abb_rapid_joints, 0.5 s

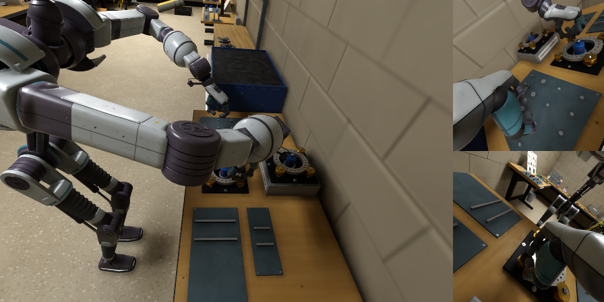R joints 106 20 -106 70 113 -100 -142, 697 -93 854, 0 -1 -100, -98 -19 0, 0, tips 24 45 133, 27 73 135, 9 55 93. L joints 98 76 -96 124 54 -43 37, 603 294 904, 0 0 -100, -91 42 0, 9, tips 24 -37 133, 27 -79 135, 8 -54 93. Torso joints 482. Base. Camera 548 -707 1554, 9 74 -66, 100 -5 8
T_ROB_R: MoveAbsJ [106.1,20.4,-106.5,70.2,113.1,-99.9,-142.4], vmax, fine, tool0;
T_ROB_R: g_MoveTo 0.0;
T_ROB_R: Set_thumb [23.9,45.2,133.4];
T_ROB_R: Set_index [27.1,73.2,135.1];
T_ROB_R: Set_middle [8.8,54.5,92.8];
T_ROB_L: MoveAbsJ [98.0,75.5,-95.7,123.5,53.8,-43.3,36.7], vmax, fine, tool0;
T_ROB_L: g_MoveTo 9.0;
T_ROB_L: Set_thumb [24.2,-37.3,133.0];
T_ROB_L: Set_index [26.6,-79.2,135.2];
T_ROB_L: Set_middle [8.2,-54.3,93.1];
Set_torso [481.8];
Set_base [0.0,0.0,0.0];

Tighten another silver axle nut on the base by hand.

T_ROB_R: MoveAbsJ [103.6,26.7,-102.0,71.6,121.3,-87.7,-116.3], vmax, fine, tool0;
T_ROB_R: Set_thumb [24.5,47.8,131.1];
T_ROB_R: Set_index [27.5,66.4,133.3];
T_ROB_R: Set_middle [8.8,54.6,86.6];
T_ROB_L: MoveAbsJ [98.0,75.4,-95.8,123.5,53.8,-43.4,36.7], vmax, fine, tool0;
T_ROB_L: g_MoveTo 8.9;
T_ROB_L: Set_thumb [24.3,-36.6,133.3];
T_ROB_L: Set_index [26.6,-79.0,135.2];
T_ROB_L: Set_middle [8.0,-54.4,93.0];
Set_base [0.1,0.1,0.0];
